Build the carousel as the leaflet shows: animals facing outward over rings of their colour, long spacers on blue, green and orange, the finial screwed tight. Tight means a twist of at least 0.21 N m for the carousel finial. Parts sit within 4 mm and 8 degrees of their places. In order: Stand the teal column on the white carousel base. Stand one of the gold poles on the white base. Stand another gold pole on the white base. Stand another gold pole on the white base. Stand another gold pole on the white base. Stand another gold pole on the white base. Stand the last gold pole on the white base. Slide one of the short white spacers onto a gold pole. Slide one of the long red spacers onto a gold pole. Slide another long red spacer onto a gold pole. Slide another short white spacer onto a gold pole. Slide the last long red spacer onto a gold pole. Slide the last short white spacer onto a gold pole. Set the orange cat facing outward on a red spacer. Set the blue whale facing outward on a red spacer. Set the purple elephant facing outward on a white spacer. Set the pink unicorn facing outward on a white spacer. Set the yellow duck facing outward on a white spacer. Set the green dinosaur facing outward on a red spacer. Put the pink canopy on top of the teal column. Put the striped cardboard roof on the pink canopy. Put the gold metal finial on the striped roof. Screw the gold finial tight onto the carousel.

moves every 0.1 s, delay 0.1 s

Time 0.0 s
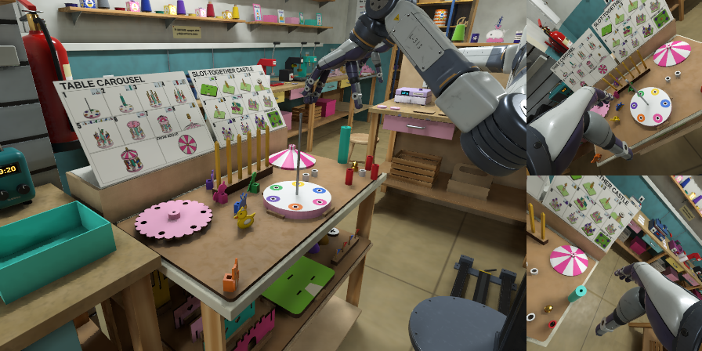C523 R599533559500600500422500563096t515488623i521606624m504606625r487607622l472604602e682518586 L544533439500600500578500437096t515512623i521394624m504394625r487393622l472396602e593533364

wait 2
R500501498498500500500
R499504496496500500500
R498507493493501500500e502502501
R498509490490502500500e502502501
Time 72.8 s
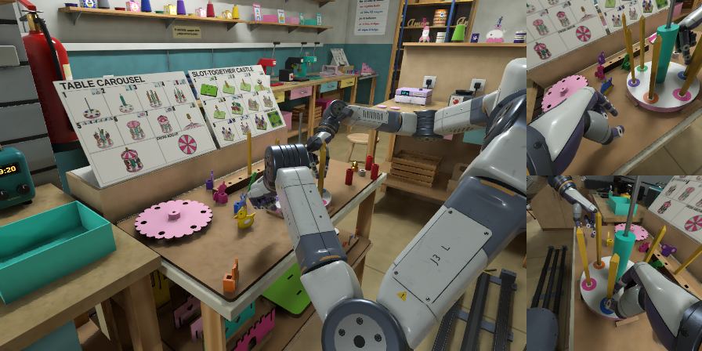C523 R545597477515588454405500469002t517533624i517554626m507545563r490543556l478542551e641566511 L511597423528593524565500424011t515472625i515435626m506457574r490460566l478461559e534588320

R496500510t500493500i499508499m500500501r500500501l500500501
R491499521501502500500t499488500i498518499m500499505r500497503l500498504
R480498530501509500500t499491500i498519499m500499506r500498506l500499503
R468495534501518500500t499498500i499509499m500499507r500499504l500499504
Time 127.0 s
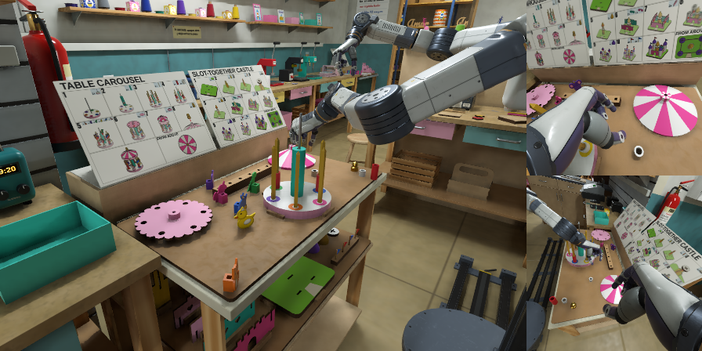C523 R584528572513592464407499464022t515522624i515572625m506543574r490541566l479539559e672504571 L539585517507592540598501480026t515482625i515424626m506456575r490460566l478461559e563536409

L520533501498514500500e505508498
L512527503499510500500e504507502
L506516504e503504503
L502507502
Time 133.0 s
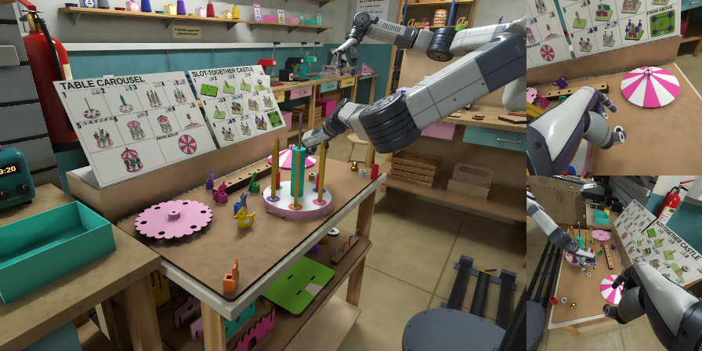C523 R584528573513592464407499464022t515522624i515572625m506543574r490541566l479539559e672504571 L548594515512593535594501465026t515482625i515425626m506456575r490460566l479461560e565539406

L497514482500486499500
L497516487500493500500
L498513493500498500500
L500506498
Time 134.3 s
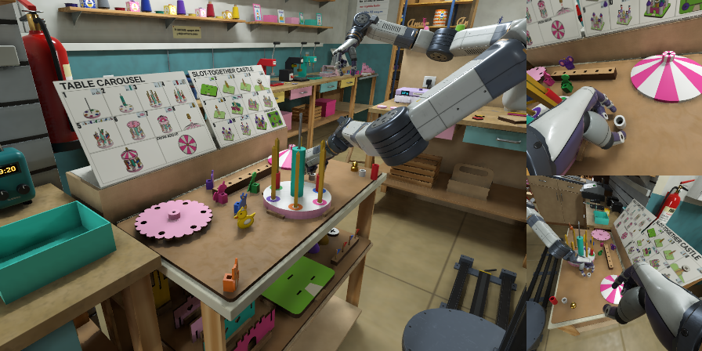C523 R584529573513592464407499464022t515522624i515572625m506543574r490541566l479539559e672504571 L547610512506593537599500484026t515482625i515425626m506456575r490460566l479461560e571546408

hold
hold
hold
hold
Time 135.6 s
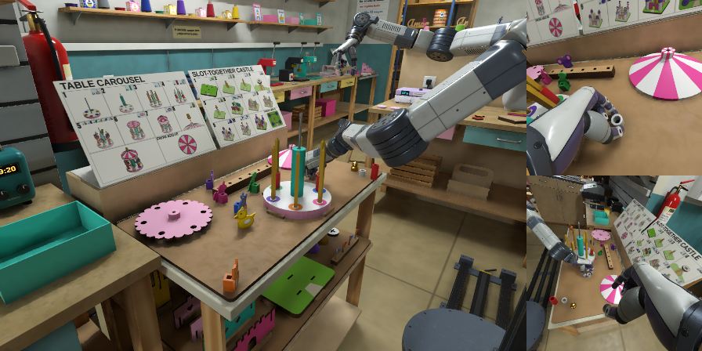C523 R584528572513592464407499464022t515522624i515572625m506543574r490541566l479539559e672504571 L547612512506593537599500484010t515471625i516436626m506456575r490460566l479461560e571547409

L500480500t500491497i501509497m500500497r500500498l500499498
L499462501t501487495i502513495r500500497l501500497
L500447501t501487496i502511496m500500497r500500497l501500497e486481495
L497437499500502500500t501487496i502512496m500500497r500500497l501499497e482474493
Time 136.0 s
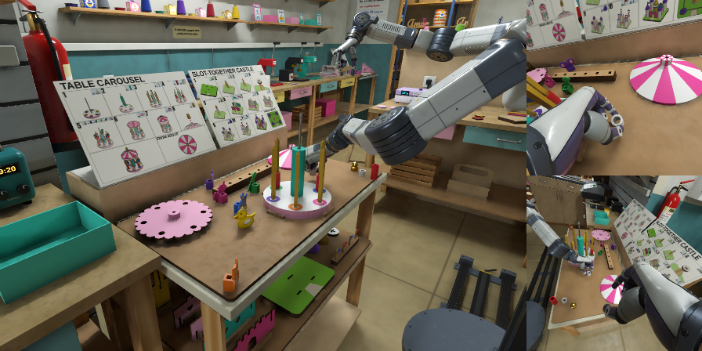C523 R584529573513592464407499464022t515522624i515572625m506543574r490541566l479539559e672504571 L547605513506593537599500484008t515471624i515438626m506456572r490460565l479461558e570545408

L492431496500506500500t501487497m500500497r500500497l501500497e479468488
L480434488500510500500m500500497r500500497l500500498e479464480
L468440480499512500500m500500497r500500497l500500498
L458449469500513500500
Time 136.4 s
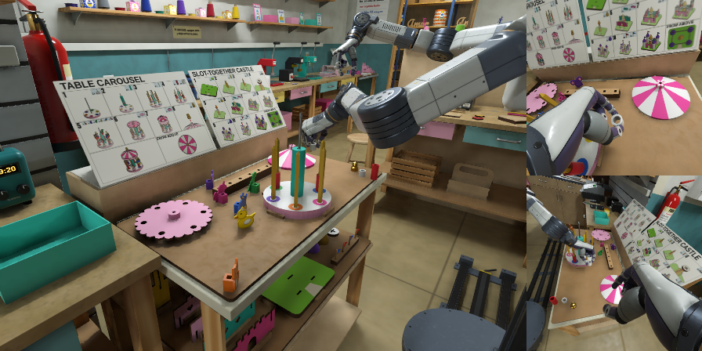C523 R584529573513592464407499464022t515522624i515572625m506543574r490541566l479539559e672504571 L545583512507593537598501480008t515470624i515438625m506456570r490460561l479460555e562534404

L454457461500514499500m500500497r500499497l500499498
L454466454500513499500
L456471449500513500500m500500497l500499498
L460478444500513500500e505471454
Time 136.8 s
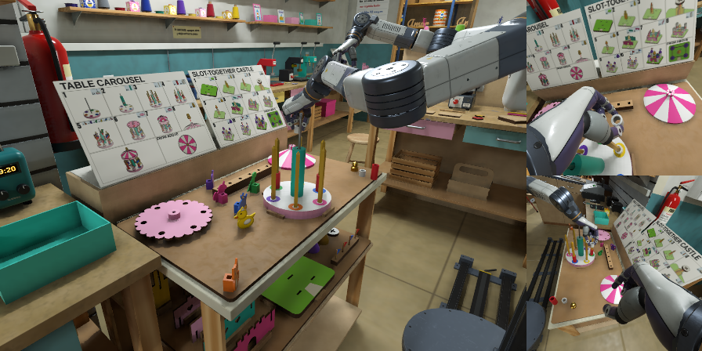C523 R584528572513592464407499464022t515522624i515572625m506543574r490541566l479539559e672504571 L527562497515593534592500461008t515470624i515438625m506456566r490460558l479460552e558521388

L464484440500513500500m500499498r500499499l500499499
L471491440500512500500
L480498445501511500500
L487507456501510500500m500500499r499499499
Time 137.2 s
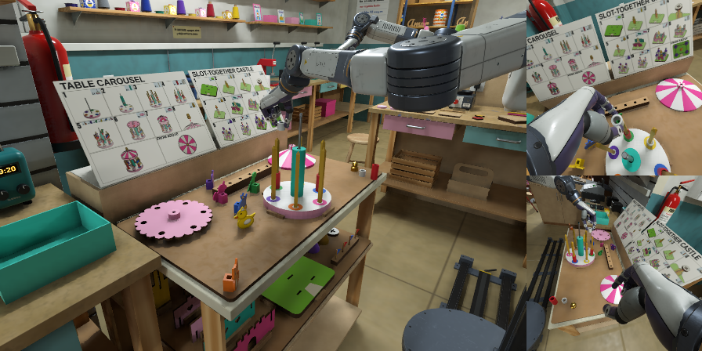C523 R584528572513592464407499464022t515522624i515572625m506543574r490541566l479539559e672504571 L513556475520593531584500446009t515470624i515438625m506455564r490459557l478459551e561511371

L493516470500507500500
L497517485499505500500
L499511494
hold
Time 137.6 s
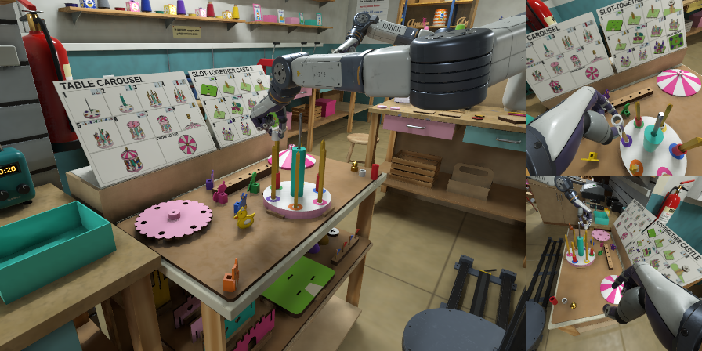C523 R584528572513592464407499464022t515522624i515572625m506543574r490541566l479539559e672504571 L510560462523593530578501438009t515470624i515438625m506455563r490458556l478458551e565510364

hold
hold
hold
hold
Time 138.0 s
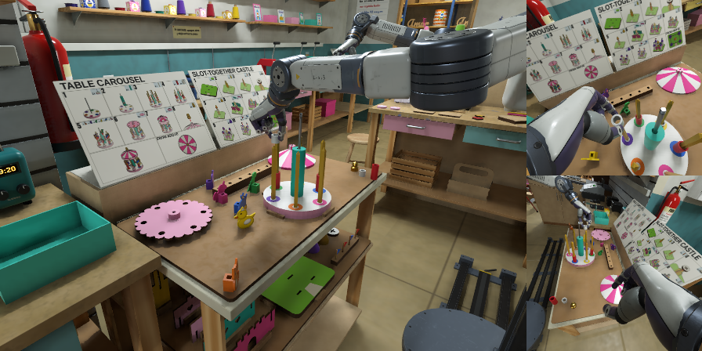C523 R584528572513592464407499464022t515522624i515572625m506543574r490541566l479539559e672504571 L510561461523593529578500437009t515470624i515438625m506455563r490458556l478458551e565510364

L498503502499500499500
L497506502498500498500
L498510502498500498500
L499512501
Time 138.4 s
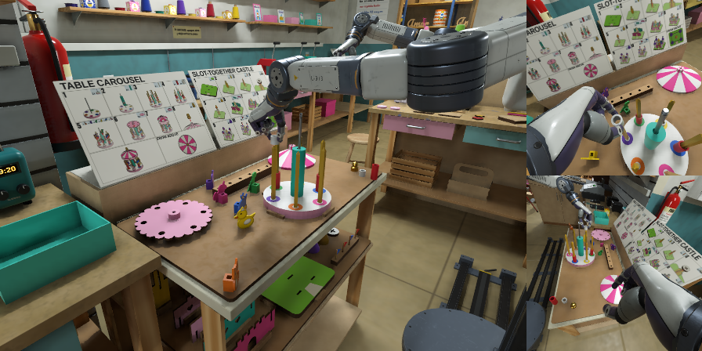C523 R584528572513592464407499464022t515522624i515572625m506543574r490541566l479539559e672504571 L509562462525593528578498437009t515470624i515438625m506455563r490458556l478458551e564511365

L500516500
L500520500
L500528500
L500536500
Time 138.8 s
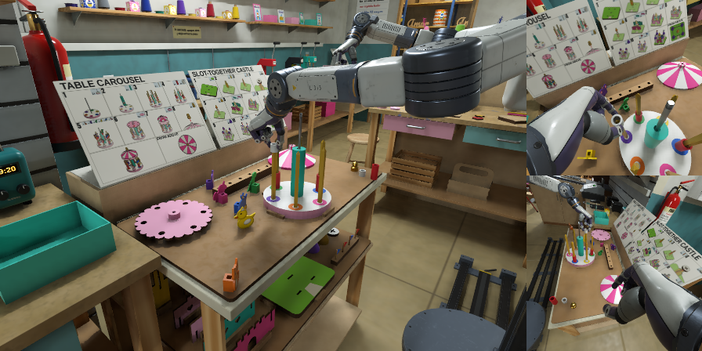C523 R584528572513592464407499464022t515522624i515572625m506543574r490541566l479539559e672504571 L509567462525593527578497437009t515470624i515438625m506455563r490458556l478458551e564513367

L500543500
L500546500e500514509
L500547500
L500547500
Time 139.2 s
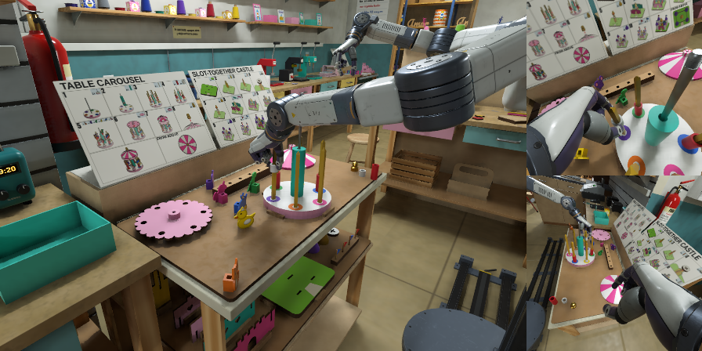C523 R584528572513592464407499464022t515522624i515572625m506543574r490541566l479539559e672504571 L509583462525593527578497437009t515470624i515438625m506455563r490458556l478458551e564518369

L500544500
L500539500
L499531500
L500523500
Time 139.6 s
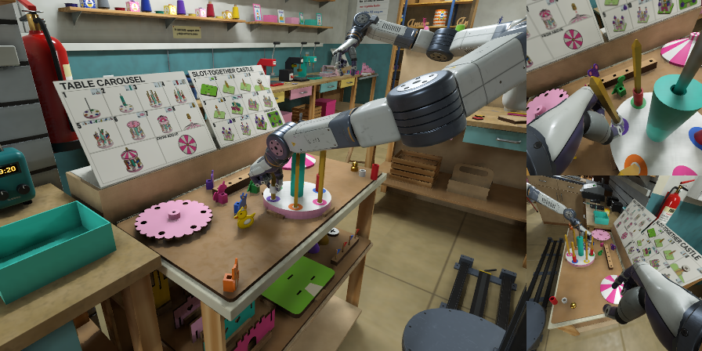C523 R584529572513592464407499464022t515522624i515572625m506543574r490541566l479539559e672504571 L509601462525593527578497437009t515470624i515438625m506455563r490458556l478458551e565525374

L500513500
hold
hold
hold
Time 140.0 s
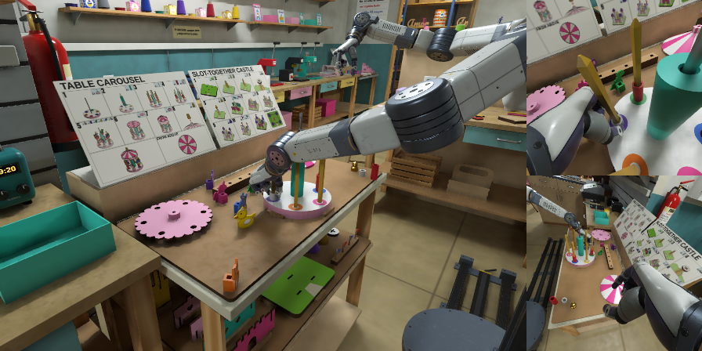C523 R584528572513592464407499464022t515522624i515572625m506543574r490541566l479539559e672504571 L509605462525593528578498437009t515470624i515438625m506455563r490458556l478458551e566529376

hold
L500501500499500500500t501493499i501506499r500499500
Lt500499500i500499500r500500499
Lt500502500i500498500r500501500
L499500499t500504500i500496500r500501500
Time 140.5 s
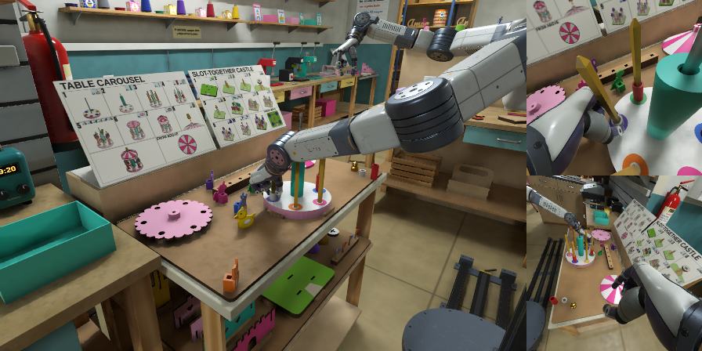C523 R584528572513592464407499464022t515522624i515572625m506543574r490541566l479539559e672504571 L509605462525593527578497437010t515471625i516437626m506455563r490458556l478458551e565529376

L496490496t500509500i500491500m500500502r500501502l500501501
L493476493501500500500m500503504r500501503l501503503
L490458488t500504500m500502508r500501507l501502505
L490446484i499499500m500501508l501501503
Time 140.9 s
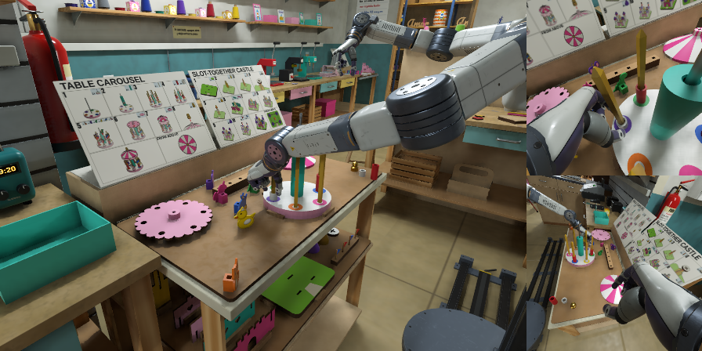C523 R584529573513592464407499464022t515522624i515572625m506543574r490541566l479539559e672504571 L507600460525593527578498437021t515479625i515429626m506457565r490460558l478460553e565527375

L493436481l500500502e500467475
L501434480m500499504r500500502l500500502e504464471
L515435481r500500502e509462466
L529441484r500500502
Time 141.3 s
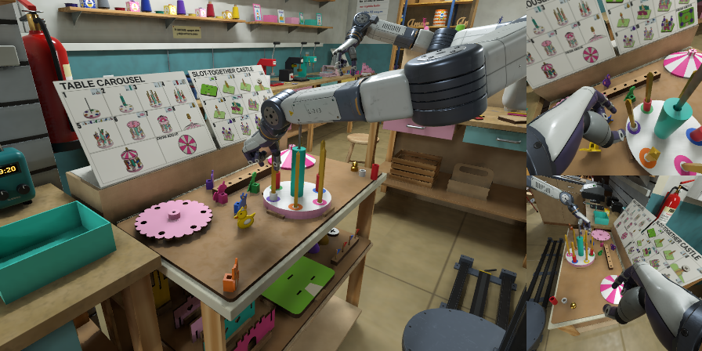C523 R584528572513592464407499464022t515522624i515572625m506543574r490541566l479539559e672503571 L505579454524593528578498437021t515479625i515428626m506457572r490460563l478461556e566515365

L545450490r500500502l500500502
L556462498m500500501
L565476507
L568487515501500500500l501500501
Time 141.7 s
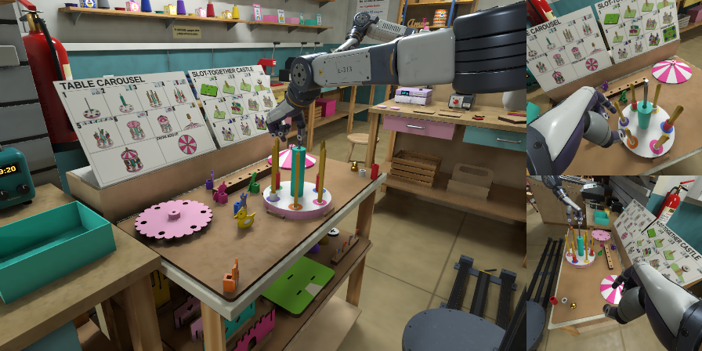C523 R584528572513592464407499464022t515522624i515572625m506543574r490541566l479539559e672504571 L520560449524593527578498438022t515479625i515428626m506457574r490460566l478461558e572503352

L568498523
L566505528
L564511533
L560514536
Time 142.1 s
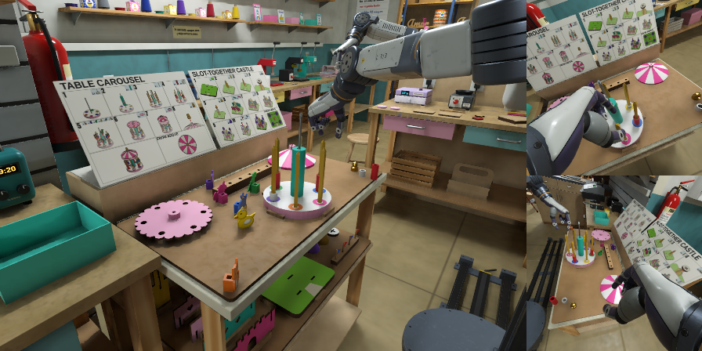C523 R584528572513592464407499464022t515522624i515572625m506543574r490541566l479539559e672504571 L549558458523593528578499438021t515479625i515428626m506457574r490460566l479461559e575500348

L557518539
L554521542501501500500
L551524545e483548548
L548526546e487551555
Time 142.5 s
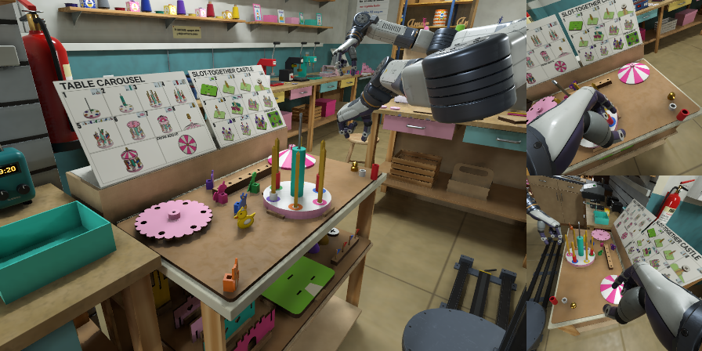C523 R584528572513592464407499464022t515522624i515572625m506543574r490541566l479539559e672504571 L571565473524593529578499437021t515479625i515428626m506457574r490460566l479461559e569513359

L545527548e493553560
L543530549e501554562
L538532549e508549560
L535534548e513544558
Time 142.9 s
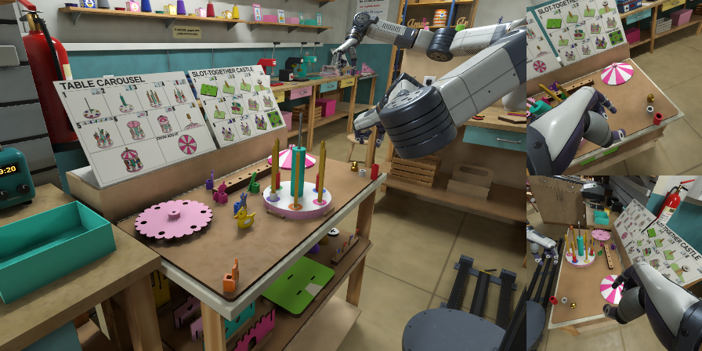C523 R584528573513592464407499464022t515522624i515572625m506543574r490541566l479539559e672504571 L588575492524593529578499437021t515479625i515428626m506457574r490460566l479461559e566532380

L529533543500499501500e516536549
L523531536e516528539
L516528525e514520525
L511525516501500500500e511514515
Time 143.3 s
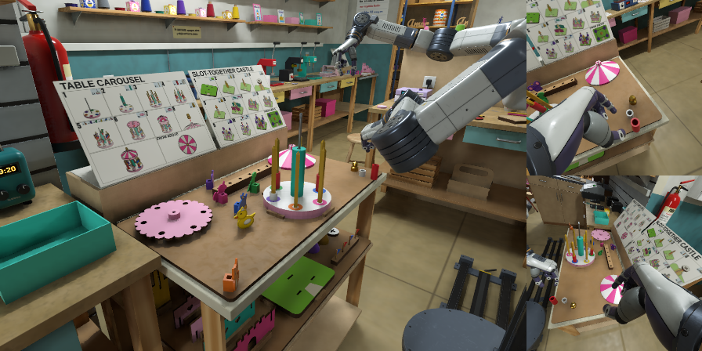C523 R584528573513592464407499464022t515522624i515572625m506543574r490541566l479539559e672503571 L598586506523593529578500437021t515479625i515428626m506457574r490460566l479461559e571547400

L505516508e507508506
hold
hold
hold
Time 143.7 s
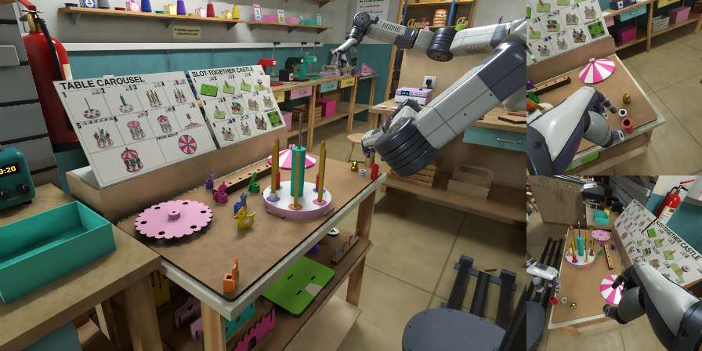C523 R584528572513592464407499464022t515522624i515572625m506543574r490541566l479539559e672503571 L601593511523593529578500437021t515479625i515428626m506457574r490460566l479461559e574551404

hold
L503512504t500503500i500497500
L506524508
L508530510
L506525509
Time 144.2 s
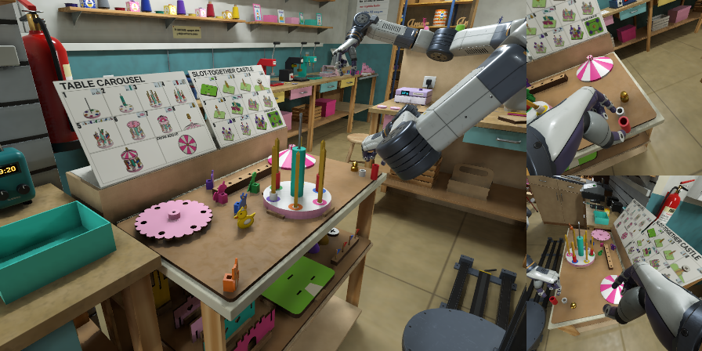C523 R584528572513592464407499464022t515522624i515572625m506543574r490541566l479539559e672504571 L602599513523593529578500437025t515481625i515426626m506457574r490460566l479461559e576553405

L504516506
hold
hold
hold
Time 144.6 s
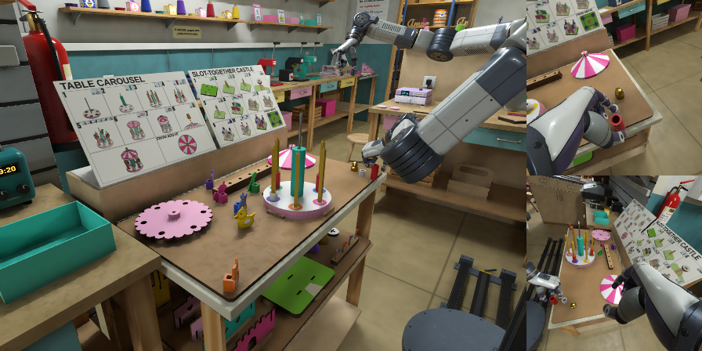C523 R584528573513592464407499464022t515522624i515572625m506543574r490541566l479539559e672504571 L603604515523593529578500437026t515482625i515425626m506457574r490460566l479461559e579556407

hold
Lt500493500i500507500
hold
Lt500493500i500507500
Lt500494500i500507500
Lt500494500i500507500
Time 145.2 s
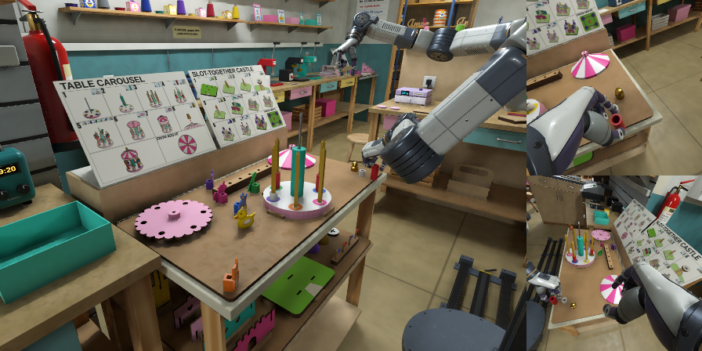C523 R584528573513592464407499464022t515522624i515572625m506543574r490541566l479539559e672504571 L603604515523593529578500437017t515476625i515431626m506457574r490460566l479461559e579556407

Lt500494500i501507500
Lt500494499i501507499
Lt500496498
Lt500492497i501509497m500500498r500499498l500500499
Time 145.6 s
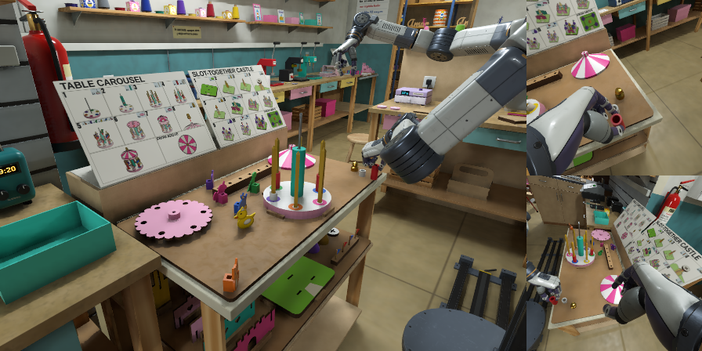C523 R584528572513592464407499464022t515522624i515572625m506543574r490541566l479539559e672504571 L603604515523593529578500437009t515471625i515437626m506457574r490460566l479461559e579556407

Lt501488496i502513495m500500497r500500497l500500497
L499498500l501500497
L498488499t502487497m500500497r500500497e493494500
L496476496i502511497m500500497r500500497l501499498e489489499
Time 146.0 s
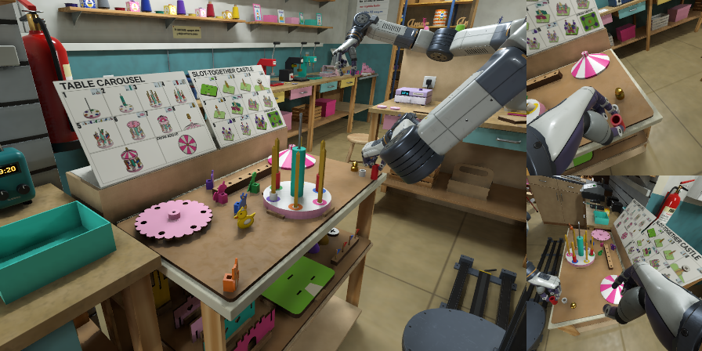C523 R584528572513592464407499464022t515522624i515572625m506543574r490541566l479539559e672504571 L603604514523593529578500437008t515471624i515439625m507456572r490460564l479461557e579556407

L488464489m500500497l500500498e483483491
L479456482m500500497r500500497l500500498e479477482
L469451475t501488497i502512496m500500497l500500498e475470473
L464451470e475464466
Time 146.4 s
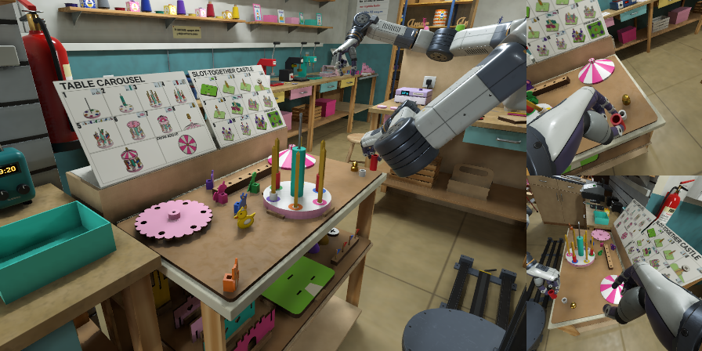C523 R584529573513592464407499464022t515522624i515572625m506543574r490541566l479539559e672504571 L599592511523593530578501437008t515470624i516438626m507456569r490460561l479461555e574550404

L460453466m500500497r500499497l500499498e477460460
L458455464e481458456
L457458463m500500497e486456453
L456461463
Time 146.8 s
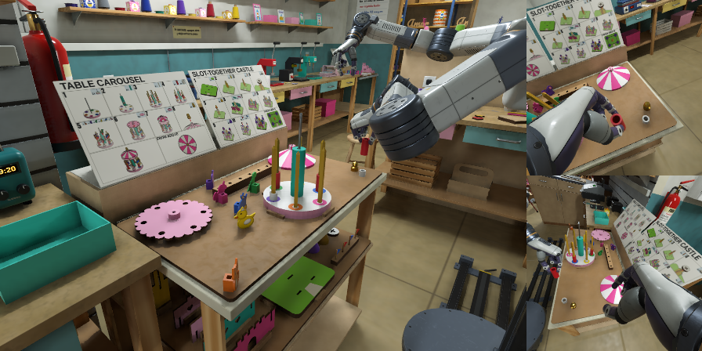C523 R584528572513592464407499464022t515522624i515572625m506543574r490541566l479539559e672504571 L586576500523593530578501438008t515470624i516438625m507456566r490460558l479460553e565535390

L454464462m500499498r500499499l500499499
L452467460
L451470459
L450472458r499498499
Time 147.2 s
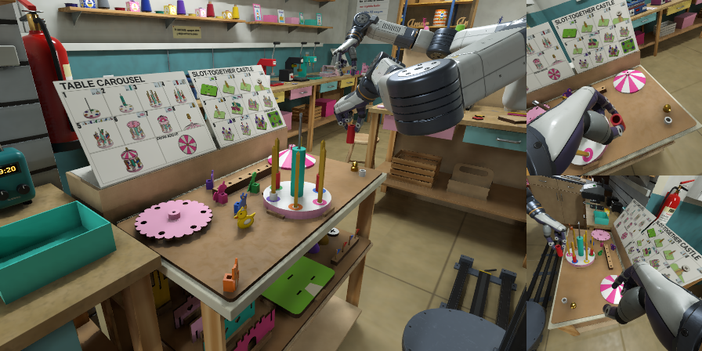C523 R584528572513592464407499464022t515522624i515572625m506543574r490541566l479539559e672504571 L567560484523593529578500437008t515470624i516438625m507455563r490459557l478459551e564519371

L450477458
L449481457
L448486456
L450492458
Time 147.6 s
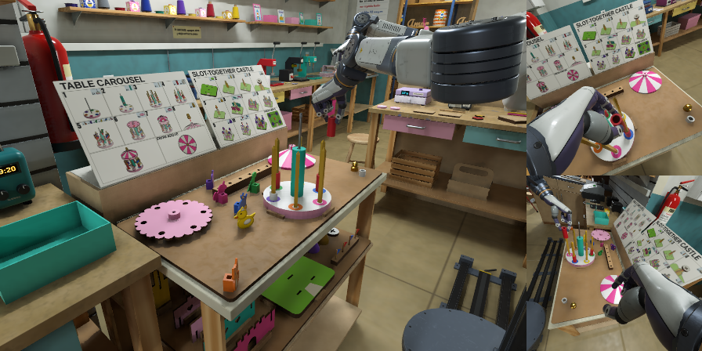C523 R584528572513592464407499464022t515522624i515572625m506543574r490541566l479539559e672504571 L547550468523593529578500437009t515470624i516438625m507455563r490457556l478459551e569505356

L454499462
L461506467
L473513477
L483517486
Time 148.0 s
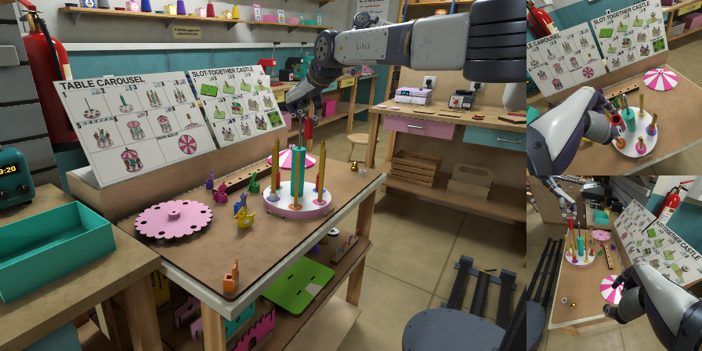C523 R584528572513592464407499464022t515522624i515572625m506543574r490541566l479539559e672504571 L530549453523593530578500437009t515470624i516438625m507455563r490457556l478459551e574499349

L492513493
Lt502488497i501512497
L500501500
hold
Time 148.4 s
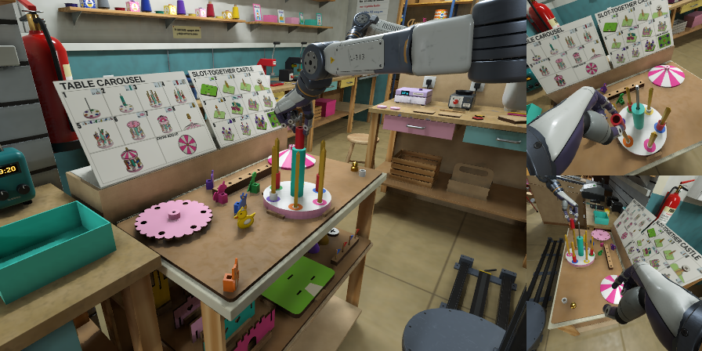C523 R584529573513592464407499464022t515522624i515572625m506543574r490541566l479539559e672504571 L525553449524593530578500437009t515470624i516438625m507455563r490457556l478459551e575500348

hold
hold
L500502500501500501500
L500505500503500502500
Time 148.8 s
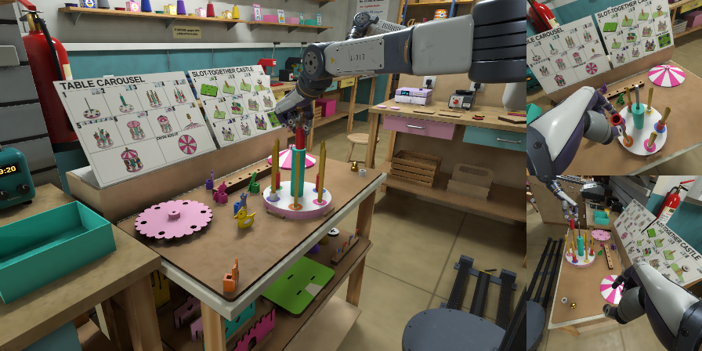C523 R584528572513592464407499464022t515522624i515572625m506543574r490541566l479539559e672504571 L525554449523593529578500437008t516470624i515438626m507455563r490457556l478459551e575500348

L500509500
L500511500
L499515500500500501500
L499520500
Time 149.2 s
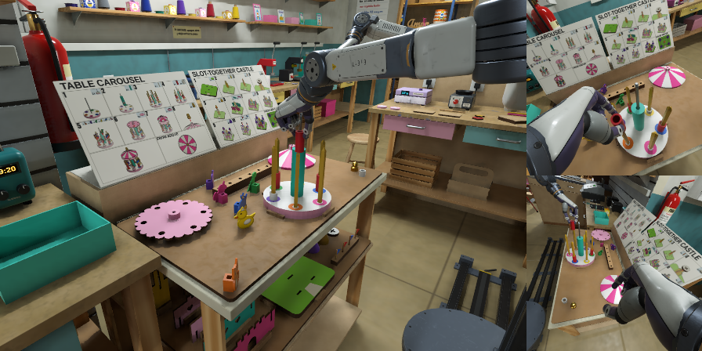C523 R584528572513592464407499464022t515522624i515572625m506543574r490541566l479539559e672504571 L525556449522592532578503437008t516470625i515438626m507455563r490457556l478459551e575500348

L500529500
L500536500
L500542500
L500545500e495512508
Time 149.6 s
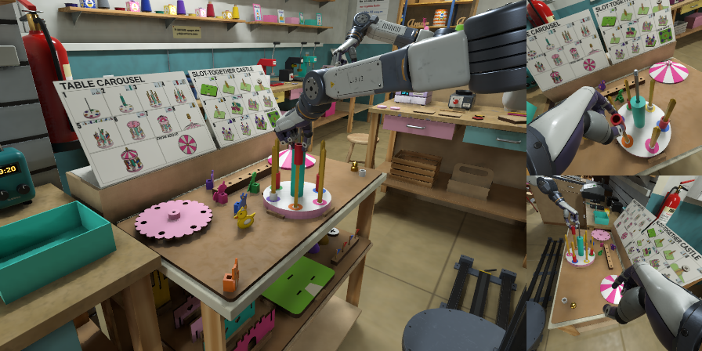C523 R584528572513592464407499464022t515522624i515572625m506543574r490541566l479539559e672504571 L525567449521592532578504437008t516470625i515438626m507455563r490457556l478459551e574503349

L500547500
L499546500
L500544500
L500540500
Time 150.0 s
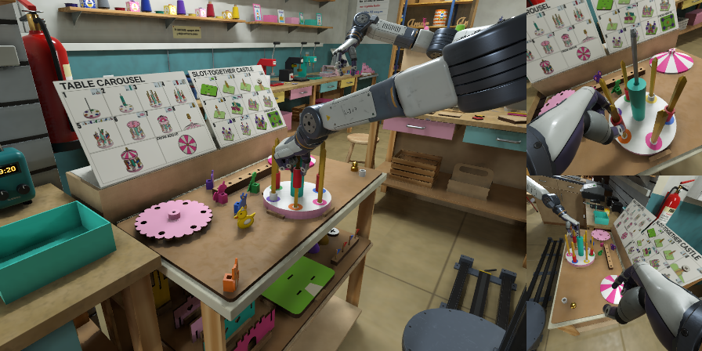C523 R584528573513592464407499464022t515522624i515572625m506543574r490541566l479539559e672503571 L525584449521592532578504437008t516470624i515438626m507455563r490457556l478459551e572509353

L500531500
L500523500
L500512500
L500505499
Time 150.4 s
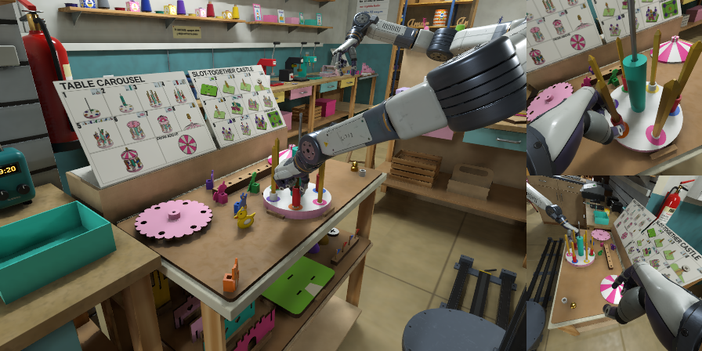C523 R584528572513592464407499464022t515522624i515572625m506543574r490541566l479539559e672503571 L525596449521592532578504437008t516470624i515438626m507455563r490457556l478459551e571515357

hold
hold
hold
Lt500494498i501506498
L500501500499500500500t499500500i500501500
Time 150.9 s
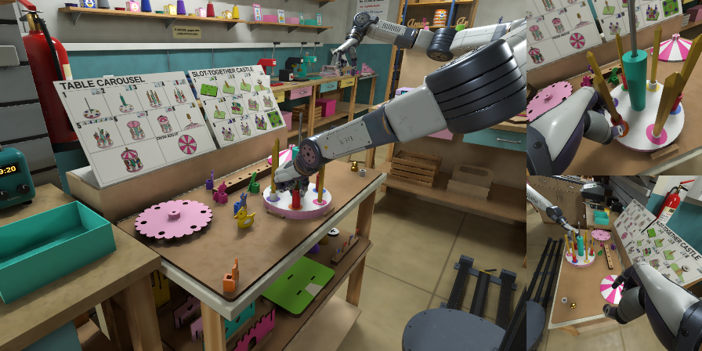C523 R584528573513592464407499464022t515522624i515572625m506543574r490541566l479539559e672503571 L525598449521592532578504437008t516470625i515438626m507455563r490457556l478459551e571515357

Lt500502500i500498500
L499501498500500500500t500504500i499496500
L497500488t500510500i500489499m500500502r500501502l500501501
L497499474m500503504r501503503l501503503
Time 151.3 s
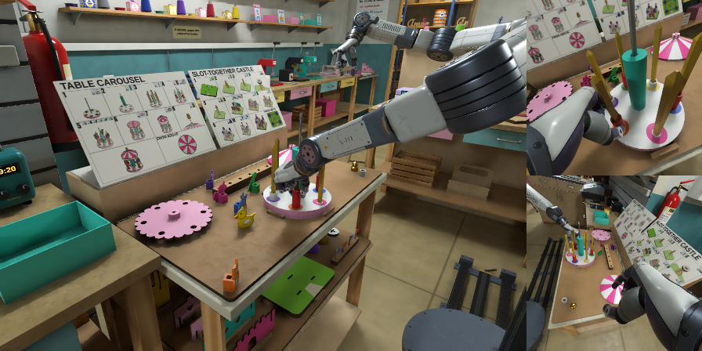C523 R584529573513592464407499464022t515522624i515572625m506543574r490541566l479539559e672504571 L525598449521593531578504437013t516473625i515435626m507455563r490457556l478459551e571515357

L508498461500501500500t499504500i500494500m500501507r500501505l501502505
L521497457500503500500i500499500m499499507r500501503
L531496473500503499500i500501500m500500506r500499505
L534496493500503499500i500501500m500500505r500501505l500500502
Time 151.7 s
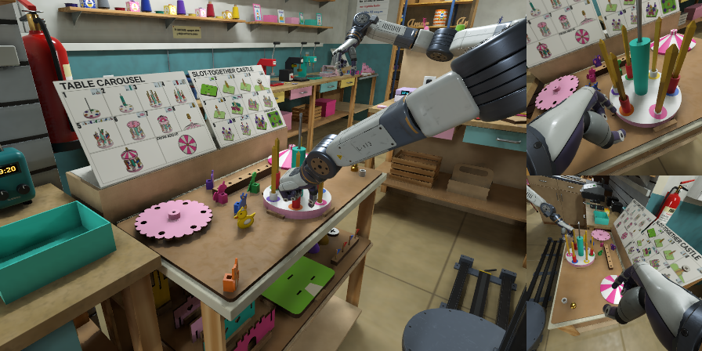C523 R584528572513592464407499464022t515522624i515572625m506543574r490541566l479539559e672504571 L529598434522593531577504436023t515479625i515427626m506456570r490459561l479461556e575509350

L537497507500503499500i500501500m500500502r500501505
L536497511m500499502l500500502
L536497516500503499500
L534496520m500500501l501500502
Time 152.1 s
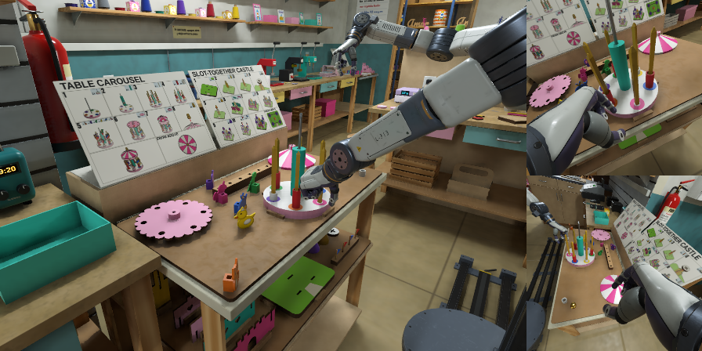C523 R584529573513592464407499464022t515522624i515572625m506543574r490541566l479539559e672504571 L543596436523593530574503433022t515479625i515428626m506456573r490460566l478461558e577504346

L532496522500503500500
L534497527e503518501
L540496538499503500500
L546496550499504499500
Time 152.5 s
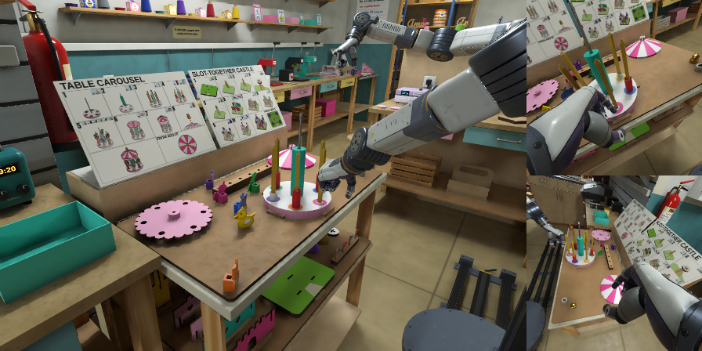C523 R584528572513592464407499464022t515522624i515572625m506543574r490541566l479539559e672504571 L554595444524593529572503431022t515479625i515428626m506456574r490460566l479461559e578507346

L544494558500505500500
L542496562500505500500
L537497564500504500500
L533498567499504499500
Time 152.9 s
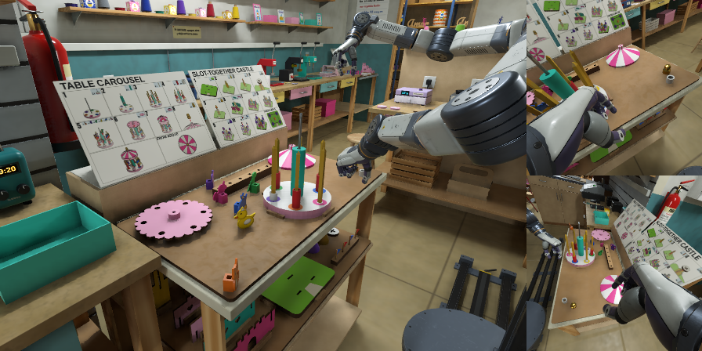C523 R584528572513592464407499464022t515522624i515572625m506543574r490541566l479539559e672504571 L571593464526593527568502427022t515479625i515428626m506456574r490460566l479461559e578525354

L530499569499505500500e496551562
L526500569499505500500e496542567
L522502570500505500500e499535569
L519505568500504500500e502529568
